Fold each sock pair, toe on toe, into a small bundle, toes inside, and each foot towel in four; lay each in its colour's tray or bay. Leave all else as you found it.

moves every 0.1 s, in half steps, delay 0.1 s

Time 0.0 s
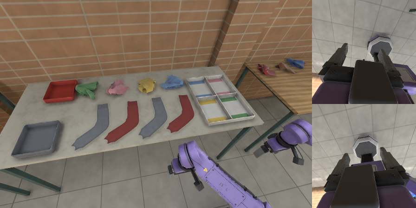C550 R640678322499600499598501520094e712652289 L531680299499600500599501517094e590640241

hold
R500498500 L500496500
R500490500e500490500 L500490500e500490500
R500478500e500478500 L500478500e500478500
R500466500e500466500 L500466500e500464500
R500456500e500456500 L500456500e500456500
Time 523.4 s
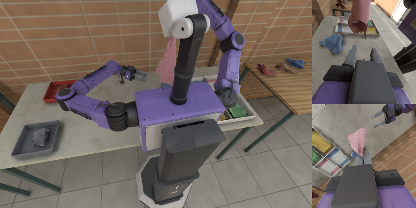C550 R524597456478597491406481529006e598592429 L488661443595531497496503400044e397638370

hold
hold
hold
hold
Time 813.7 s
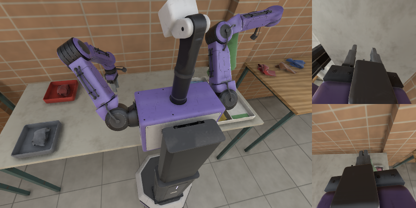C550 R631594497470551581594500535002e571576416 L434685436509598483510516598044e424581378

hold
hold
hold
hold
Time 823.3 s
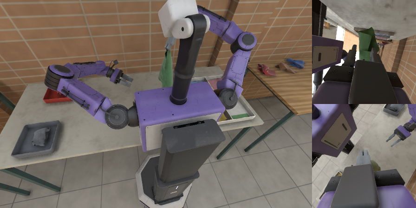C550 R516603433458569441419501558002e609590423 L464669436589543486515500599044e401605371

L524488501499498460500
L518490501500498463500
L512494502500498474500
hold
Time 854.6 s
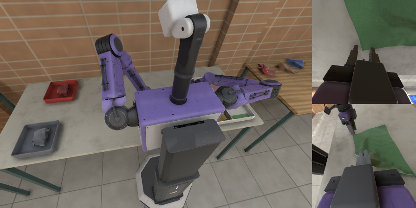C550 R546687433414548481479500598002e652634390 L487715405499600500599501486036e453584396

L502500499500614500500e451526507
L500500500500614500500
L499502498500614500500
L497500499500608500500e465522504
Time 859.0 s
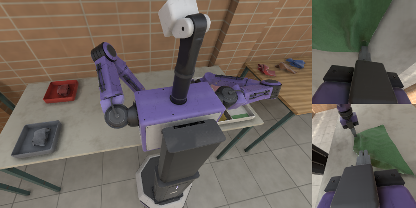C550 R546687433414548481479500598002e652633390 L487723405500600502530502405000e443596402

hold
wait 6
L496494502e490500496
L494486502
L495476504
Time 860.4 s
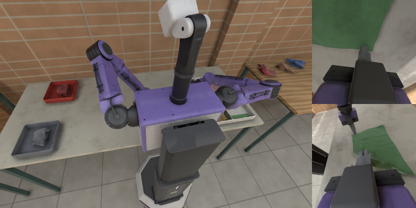C550 R546687433414548481479500598002e652634390 L486716406500600502530502405000e439592398

L494480502
L499486503
L500494500
hold
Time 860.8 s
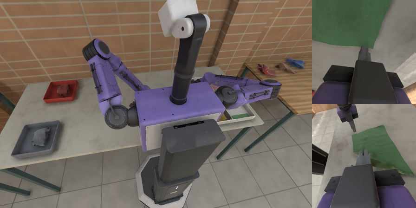C550 R546687433414548481479500598002e652634390 L486714407500600502530502405000e438590396

hold
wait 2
R508508499501500493500 L497496508500500500514
R516516496504498483500 L493492514
R523524493505498476500 L489488522
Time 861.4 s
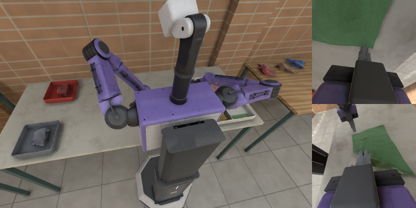C550 R546687433415549481479500598002e652634390 L485713407500600502530502405000e437590396

R527528491505498474500 L487486527500500500508
R530532490505498474500 L484484530
R531536492505498476500 L484484535500500500507e474506489
R533538491505498476500 L484484535e474506489
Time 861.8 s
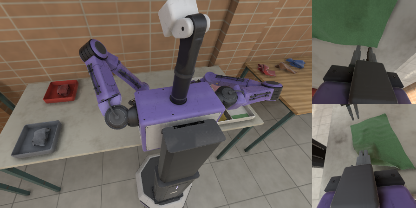C550 R550692432423561482478500597002e653634388 L483711411500600502530501405022e434590394

R533538491505498474500 L486484534500500500507e479508491
R534536493505498474500 L486484534e481504491
R532536493505496474500 L484484535500500500508
R532538493507496475500 L484486535
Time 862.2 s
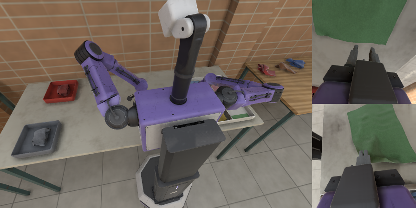C550 R557699430434573483476501597002e653635385 L480708418500600501530501405044e429591392

R531540492507496475500 L485486532500500500507
R533546491507498475500 L488488529
R537550489506498474500 L491490521500500500507
R537552489506496474500 L494494518
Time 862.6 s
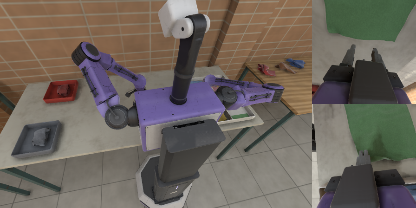C550 R561705429444582485474500597002e653635385 L478706423500600501530501405051e427591391

R537552489507496475500 L498498512
R533546491505496476500
R531540492507498475500
R524530495506498474500
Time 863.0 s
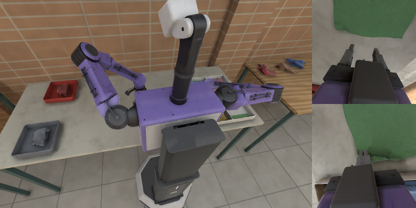C550 R568715427457590487472501596002e653635385 L477705425500600501530501405058e427592391

R517520495507496475514
R510510498504496483508
R504504498501498493504
hold
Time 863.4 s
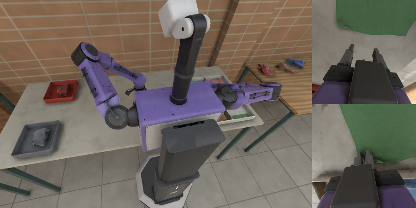C550 R571719426470595490471501596010e653635388 L477705425500600501530501405058e427592391

hold
R500500500 L500498500
R500498500501500497507
R501492502502500495500
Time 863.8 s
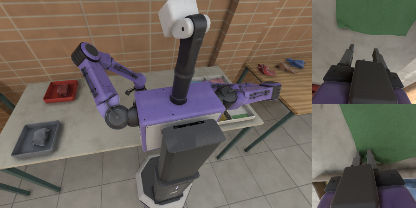C550 R571719426471595490471501596027e652635389 L477705425500600501530501405058e427592391

R503482503503500492506
R506470504503500490500
R507462506503500490507
R505460507502500488500
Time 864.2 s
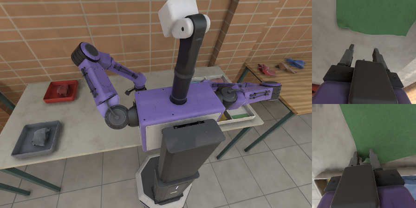C550 R572716427475596491471501596033e653635388 L477705425500600501530501405058e427592391

R503462507502500488503
R496468512504500488500
R493474520504500490503
R488478533504500490500
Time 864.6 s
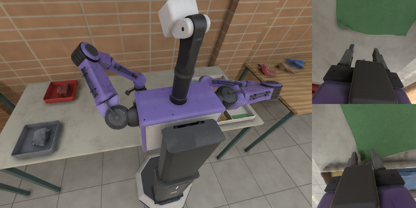C550 R572710428482598493471501596043e652634389 L477705425500600501530501405058e427592391

R484480545503498490503
R479482559502498488500
R475484566502498488503e463480578 Le500500500
R472486568504500488500
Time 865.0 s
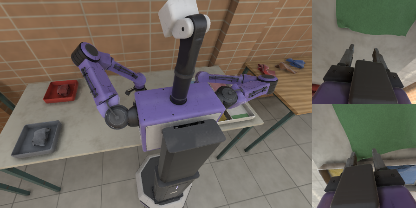C550 R569706437489599495470502595052e647629403 L478705425500600501530501405058e427592391

R470486564504500490503
R471486562504500490500
R474488558504500490503
R479490550504498490500
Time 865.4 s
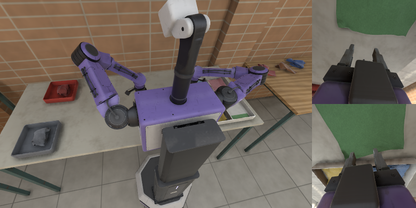C550 R565704447495600496470502595055e641627412 L477705425500600501530501405058e427592391

R484490541504498490500
R491492525
hold
R499500503
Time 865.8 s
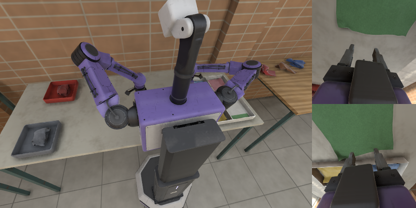C550 R562702455501600498469502595058e635624419 L477705425500600501530501405058e427592391

hold
hold
R504510498 L509510501
R509520496500498500500 L519518499
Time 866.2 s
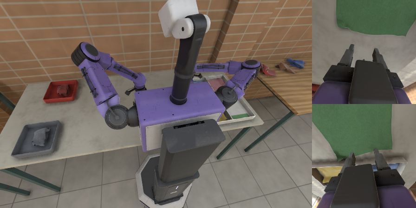C550 R561702455501600499469502595058e634624420 L478705425500600501530501405058e427592391

R516534496500496500500 L532528498500498500500
R518540497500496500500 L539532499
R518544497500496500500 L539534499e538520534
R519546499500496500500 L539534499500498500500e537522532
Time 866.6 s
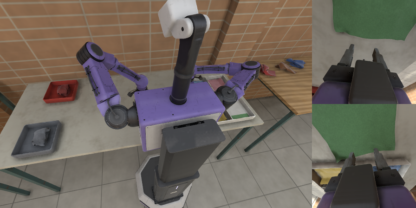C550 R564707454501600499468502595058e635626419 L482709425500600501531501405058e432593395

R521542498500496500500 L535534496e536522530
R521538498500496500500 L535534496500498500500e537520528
R518532497500496500500 L533530497e533518523
R514528497500496500500 L529524497500498500500e529516518
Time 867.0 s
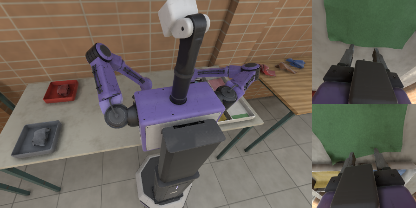C550 R567715454501600498465502594058e636628418 L488715425500600501532501405058e438597401

R509518496 L518514497
hold
hold
hold
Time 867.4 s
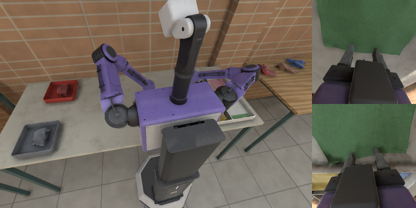C550 R569718454501600498464502593058e637630417 L492718425499600501533501406058e442599403

L500500500
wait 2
R498504501 L498506501
R496510502 L498514501
R496516500 L498520501
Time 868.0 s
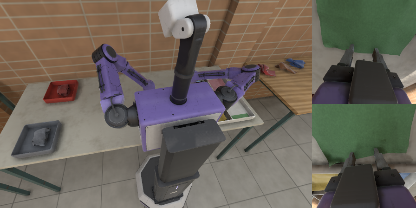C550 R569719454501600498464502593058e636630418 L492719425500600501533501406058e442600403

R497518499 L497520499
R497516499 L498518501
R497514499 L500514500
L500508500
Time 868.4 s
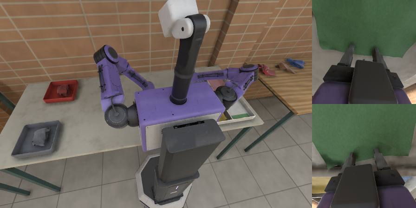C550 R568721454502600498464502593058e636630419 L492722425500600501533501406058e443601404

hold
hold
R500506500500500500494 L500506500500500500494
hold
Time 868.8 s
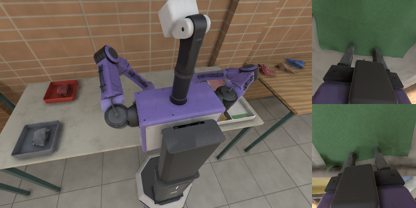C550 R568722454502600499464502593057e635630419 L492723425500600501533501406056e444601405

hold
hold
R500506500498500501495 L498506501500500500496
hold
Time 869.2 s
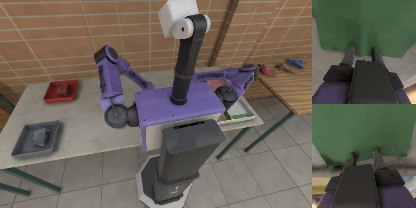C550 R568722454502600499464501593048e635630419 L492723425500600501533501406048e444601405

hold
hold
R500506500500500500496 L498506501500500500494
hold
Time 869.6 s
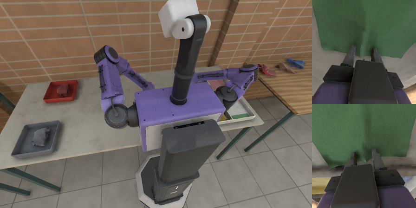C550 R568722454502600499464501593044e635630419 L492723425500600501533501405043e444601405

hold
hold
R500506500498500501494 L498506501500500500496
hold
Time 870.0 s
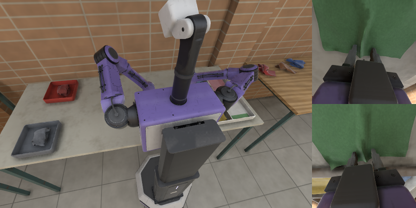C550 R568722453502600499464501593038e635630419 L492723425500600501533501405039e444601405

hold
hold
R500506500500500500496 L498506501500500500495
hold
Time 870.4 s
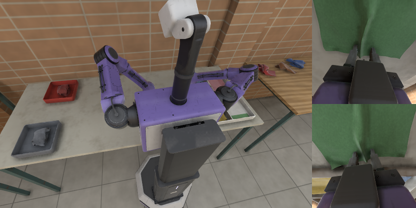C550 R568722454501600499464501593034e635630419 L492723425500600501533501405034e444601405

hold
hold
R500506500498500501495 L500506500500500500495
hold
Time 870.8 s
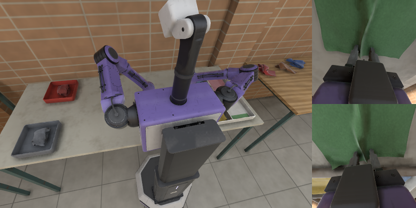C550 R568722453502600499464501593029e635630419 L492723425500600501533501405030e444601405

hold
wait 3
R500506500500500500495 L498504501500500500494
hold
L498504501500500500490
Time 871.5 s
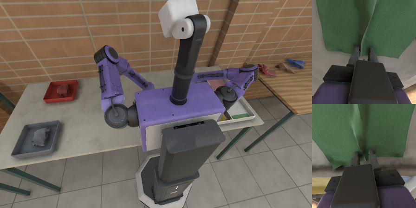C550 R568722454501600499464501593024e635630419 L492723425500600501533501405025e444601405

hold
R500506500500500500494 L500504500500498500504
R499508498
hold
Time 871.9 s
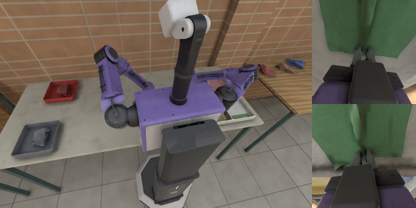C550 R568722454502600499464501593019e635630419 L492723425500600501533501406020e444601405

hold
R500508500498500501495 L499504503500500500494
hold
R500506500 L501504502
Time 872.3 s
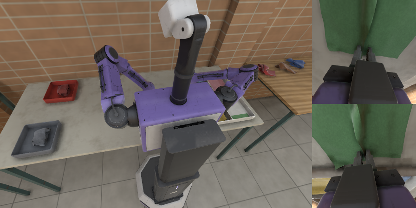C550 R568722453502600499464501593015e635630419 L492723425499600501533502406016e444601405

hold
R500506500498500501495 L501504502500502500495
hold
R499506498500500500496 L500504500500500500496
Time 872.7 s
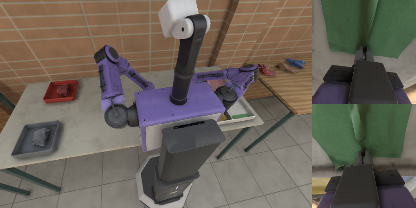C550 R568722453502600499464501593011e635630419 L492723425499600502533502406011e444601405

hold
R501506497500500500503 L500504500499500498503
hold
hold
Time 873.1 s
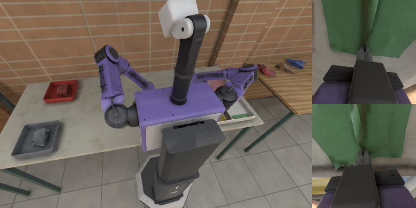C550 R568722453502600499464501593005e635630419 L492723425500600502533502406005e444601405

R500506500
R500506500498500501495 L498504501500500500495
hold
L498502501
